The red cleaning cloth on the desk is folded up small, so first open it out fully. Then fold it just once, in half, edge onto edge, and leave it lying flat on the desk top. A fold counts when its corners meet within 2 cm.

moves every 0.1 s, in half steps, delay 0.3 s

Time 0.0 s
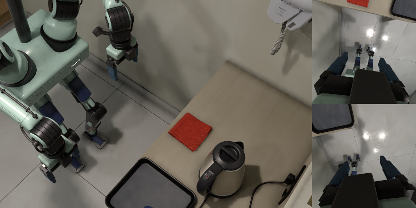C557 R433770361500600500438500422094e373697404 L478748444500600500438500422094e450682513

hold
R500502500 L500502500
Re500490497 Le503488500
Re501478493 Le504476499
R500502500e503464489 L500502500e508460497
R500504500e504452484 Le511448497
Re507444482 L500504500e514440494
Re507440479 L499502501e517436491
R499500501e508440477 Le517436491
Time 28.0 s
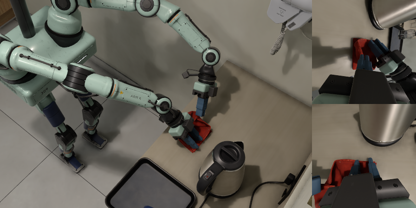C557 R546813403562572469455500411028e442738426 L549801428485575436438443447003e500731506

hold
hold
R500504500
hold
hold
R500502500
hold
hold
R500504500
R500506500
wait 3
R500502500
hold
R500500500
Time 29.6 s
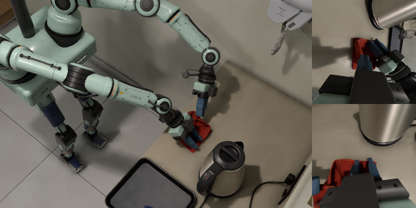C557 R546813404562572469455500411028e442739426 L548801428485575436437443447003e500731506

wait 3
R500502500500500500492
hold
R500502500500500500492
hold
R500502500500500500495
hold
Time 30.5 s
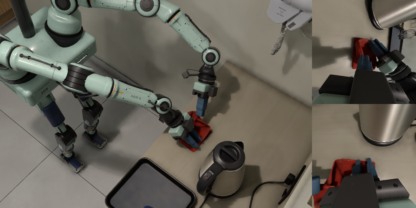C557 R546813404562572469455500411020e442739426 L548801428485575436437443447003e500731506

R500502500500500500497
hold
hold
hold
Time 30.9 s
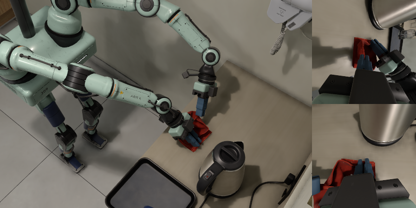C557 R546813404562572469455500411009e442739426 L548801428485575436437443447003e500731506

R500502500500500500497
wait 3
R499498499500500500497
R496486499
R493470499
R492456500
R490450501
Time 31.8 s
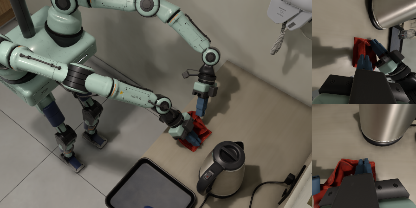C557 R546813404562572469455500411005e442738426 L548801428485575436437443447003e500731506

R492462503
R494478500500500500497
hold
hold
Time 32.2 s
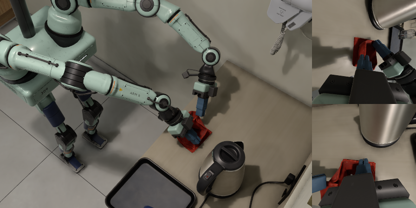C557 R545808404563572469455500411003e442732425 L549801428485575436437443447003e500731506

hold
hold
hold
hold
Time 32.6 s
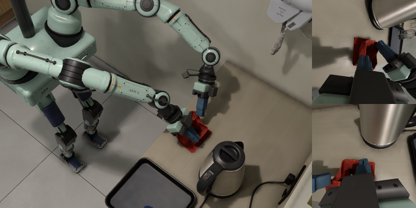C557 R544805404562572469455500411002e441729424 L549801428485575436437443447003e500731506

hold
hold
hold
R500498500
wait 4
R496490501499498499500 L500494500499500496500
R490478501499496496500 L501484501497498492500
R482456504497494492500 L504466507494496483500
R475438506496492487500e476416485 L507448513490494476500
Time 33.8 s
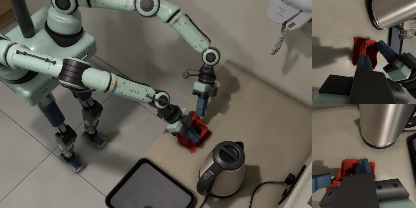C557 R544805404562572469455500411002e441729424 L549801428485575436437443447003e500731506

R477422506494490483500 L514434517487492468500
R482416504494490480500 L523426520486492463500
R493414501494488477500 L540424522484492459500
R501414501493488476500 L555422524483490455500
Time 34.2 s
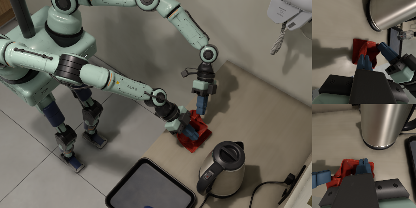C557 R543801404565569469457500410002e439721423 L549799429490575435435445447003e500726511

R508414500491486475500 L571422522481490453500
R514414500493486473500 L581420521483490452500
R516412499491486472500 L584416521483490452500
R518410499491486472500 L581414521483488452500
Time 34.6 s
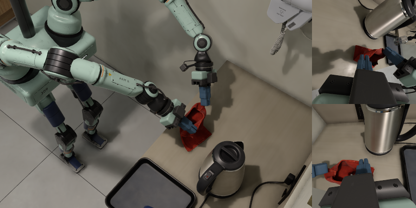C557 R541787404574560471462502407002e434711419 L554787432509569428427456448003e499715521

R520410500491486472500 L572412524483488452500
R523408500491486472500e476494470 L565408525483488452500
R525410500490486473500 L560404528483488452500
R531408500490488473500 L557400531481486451500
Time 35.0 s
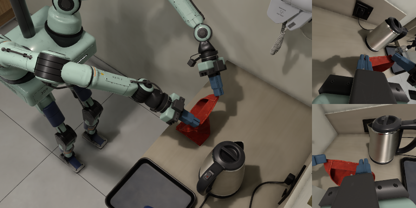C557 R543774404584548474469502405002e429708412 L566774435529557423420470447003e498714528

R534410500490488476500e490512479 L552400532483486452500
R535414501490490476500e490532470 L550402532484486453500
R530430496491492480500e491542469 L541418530489488460500
R521448493493496484500e493542470 L534438525491490469500
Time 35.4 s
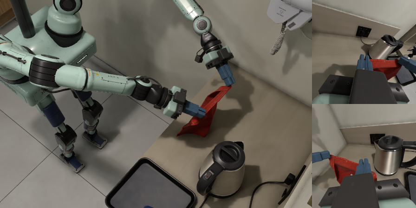C557 R547760406592534480478503403003e426708409 L574760437544541420417484446003e498715535

R510468487494498492500e493530479 L524464521
L517480517
L514494514500494494500
hold
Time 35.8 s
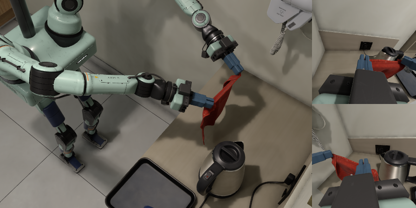C557 R553749408596522485484502401003e425713405 L579747440555524420418497443003e497718541

hold
hold
hold
hold
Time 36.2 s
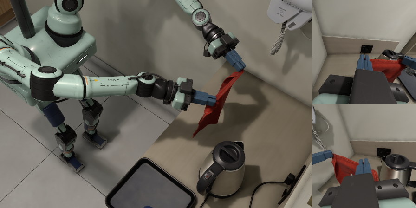C557 R554746408597520486485501401003e425715404 L580744440556521420418499442003e497720542

hold
hold
hold
hold
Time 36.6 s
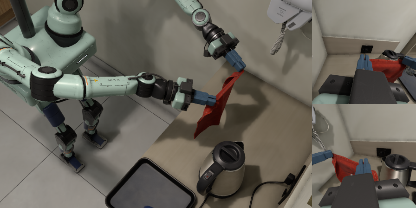C557 R554746408597520486486501401003e425715404 L580744440556520420418499442003e497720542

hold
hold
hold
hold
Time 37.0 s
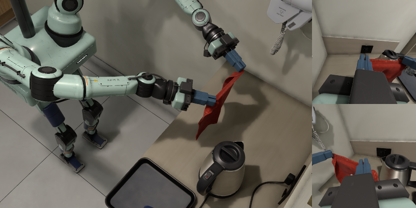C557 R554746408597520486486501401003e425715404 L580744440556520420418499442003e497720542

hold
hold
hold
hold
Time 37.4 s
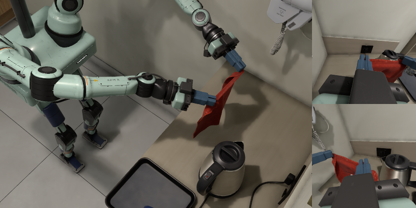C557 R554746408597520486486501401003e425715404 L580744440556520420418499442003e497720542

hold
hold
R507504479497504497500e500540486 L521502504500496497500
R520504472496504493500e503590477 L532502493497496494500
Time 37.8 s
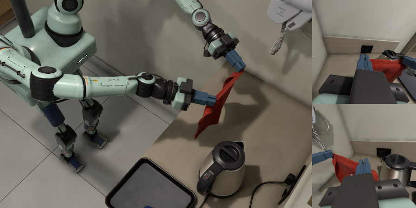C557 R554746408597520486486501401003e425715404 L580744440556520420418499442003e497720542

R528504469497502489500e508644477 L542504486493496493500
R531502460496502487500e510676490 L545504483491496492500
R528502455496504484500e513688516 L544506481491496492500
R525502446496506484500e520674542 L541504481491496492500
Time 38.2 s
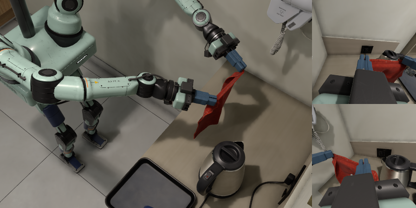C557 R555746408597518486486501401003e426720402 L581744440557519420418499442003e498721541

R524510442497506483500e526650565 L541506479491496492500
R527516442497506480500e531622585 L541508479490496490500
R527530445496506476500e536590592 L542512480486496489500
R527538450494506475500e534552582 L544518484484496487500
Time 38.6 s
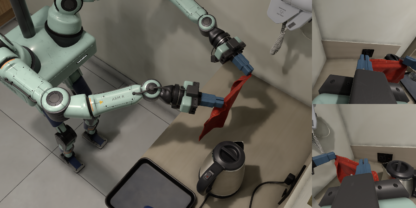C557 R560744405599510487487501401003e428745403 L587744436558513419419500442003e500730536

R517552460494506475500 L535532493486496489500
R506556475494506475500 L527546504490494490500
R494558486 L513552513
R487558493497504489500 L506554520
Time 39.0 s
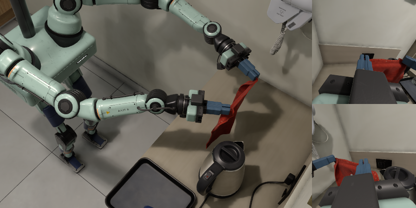C557 R565746399599498486486501401003e434759416 L592745431557505418418499443003e501741528

R484556496 L502550524500494500500
R482554496 L499548524
R482552499 L497548523504496501500
R482552499 L499548524
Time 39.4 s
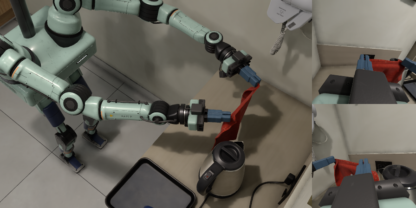C557 R566753397598486485485501401003e435763422 L593751430558499418418500442003e500752524

R480550500e482538493 L497548525506494503500
R480548500e479532487 L497544525
R480546500499504501500e477526480 L496542524504494501500
R479548499e474524477 L496542524504496501500
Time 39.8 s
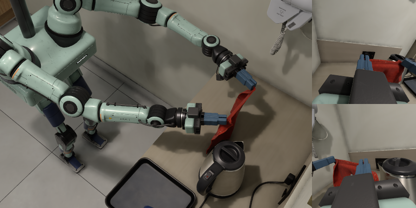C557 R564760399598485485485501401003e433769423 L591758431557499418418499443003e499757526

R479554499e474524477 L496542524504496501500
R479554499e476522479 L496540524504496501500
R480550497e480518483 L496538524504494501500
R482546496e482518487 L496538524504494501500
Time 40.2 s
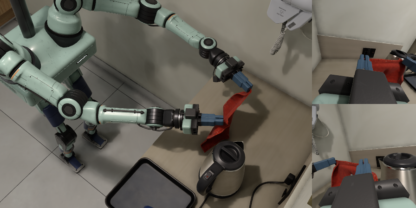C557 R562764401598484486486501401003e431772422 L589764433558501418418499442003e498760529

R477550500500506503500e476520485 L489548528506494503500
R470558504501508507500e470526479 L479560538508496503500
R463570511501510510500e462528473 L469572545511496506500
R453582519503510514500e455530466 L455584557513496507500
